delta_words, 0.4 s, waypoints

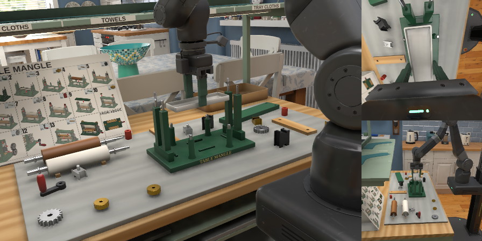R 24 239 876, 0 100 0, 49 0 -87, 56. Base. Camera 1184, -2 32 95, 100 7 0

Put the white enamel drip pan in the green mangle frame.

R down 59 near 2 tipaway 0 close 4 B500500500
